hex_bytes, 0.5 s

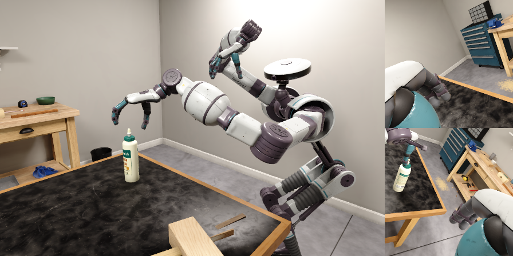R 177 119 1327, 0 100 0, -100 0 -3, 119, tips 21 -13 152, 30 130 154, 6 130 155. L -257 287 1021, -34 94 3, 89 31 34, 96, tips 21 1 153, 30 -116 155, 5 -117 154. Camera 557, 0 29 96, 100 -1 0

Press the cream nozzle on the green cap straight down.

80080080080080080000080080080080080080080080080080F7F77C981D7AB81F2FF800800800800800800800800800
